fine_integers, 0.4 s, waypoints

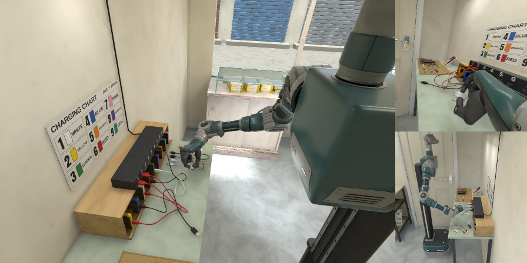R 379 -309 88, -2 66 -75, 64 59 49, 4, tips 18 33 106, 18 59 108, 7 45 63, -11 43 56, -22 42 51. Base. Camera 285 386 731, 8 -84 -54, -99 -12 3
37883,-30940,8843,-9158,-25651,-9491,448,1837,3264,10633,1811,5941,10790,652,4482,6268,-1054,4305,5616,-2218,4220,5111,0,0,0

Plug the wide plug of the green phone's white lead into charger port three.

39669,-30100,10292,-14013,-21335,-13685,62,1839,3859,10331,1913,5146,10387,649,4482,6327,-981,4243,5642,-2180,4220,5105,28,-2,4
